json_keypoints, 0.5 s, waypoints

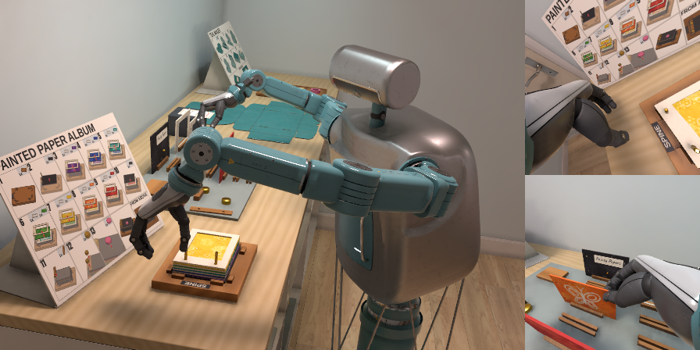R 437 -483 116, 30 56 -77, 88 -47 0, 0, tips 15 42 124, 21 53 125, 9 54 125. L 703 260 121, -19 6 -98, -93 30 20, 50, tips 15 -14 124, 21 -79 125, 4 -79 125. Base. Camera 933 1384 717, -32 -88 -35, -95 31 9
{"right": {"points": [400.5, -550.6, 208.3, 428.0, -478.3, 116.0, 445.7, -487.7, 116.1], "thumb": [15.2, 41.9, 124.3], "index": [21.3, 53.1, 125.2], "middle": [8.8, 53.7, 124.9]}, "left": {"points": [726.3, 253.0, 238.5, 670.4, 270.9, 128.1, 735.8, 250.0, 113.9], "thumb": [15.1, -14.2, 124.1], "index": [21.0, -79.4, 125.2], "middle": [4.4, -79.3, 125.1]}, "base": [0.0, 0.0, 0.000]}

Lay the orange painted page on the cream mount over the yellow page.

{"right": {"points": [410.3, -527.2, 282.5, 436.9, -454.3, 190.4, 454.5, -463.7, 190.2], "thumb": [21.1, 80.3, 102.6], "index": [18.4, 28.2, 111.3], "middle": [5.4, 40.6, 118.0]}, "left": {"points": [726.4, 253.1, 238.3, 670.6, 271.0, 127.9, 735.9, 250.2, 113.7], "thumb": [15.3, -14.0, 124.0], "index": [21.0, -79.4, 125.1], "middle": [4.4, -78.9, 125.1]}}
